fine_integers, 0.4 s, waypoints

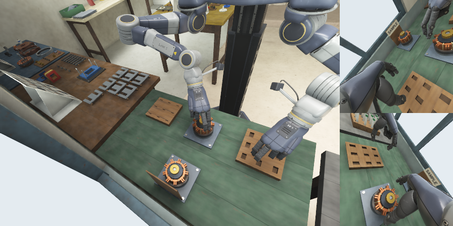R 425 1 918, 0 0 -100, 77 64 0, 96, tips 15 -12 123, 24 106 124, 6 106 125, -10 40 66, -21 39 60. L 464 242 922, 0 0 -100, -91 43 0, 64, tips 15 -7 124, 23 -86 125, 6 -86 125, -10 -40 66, -21 -39 60. Base. Camera 780 165 1441, -46 -45 -77, -53 83 -17
42541,54,91792,13324,28434,-58,9600,1466,-1181,12301,2383,10584,12416,647,10635,12510,-1041,4034,6552,-2126,3939,5991,46352,24236,92173,16826,-26493,-15,6402,1508,-735,12449,2338,-8635,12542,607,-8640,12511,-993,-4027,6561,-2128,-3882,5971,0,0,0

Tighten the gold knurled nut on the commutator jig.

42540,113,91149,13324,28434,-59,6647,1480,844,12424,2374,8594,12545,642,8916,12513,-1045,4029,6558,-2106,3944,6002,46356,24234,92173,16828,-26496,-25,6421,1505,-765,12449,2336,-8653,12542,604,-8657,12513,-1002,-4009,6523,-2109,-3884,5983,10,-4,-2
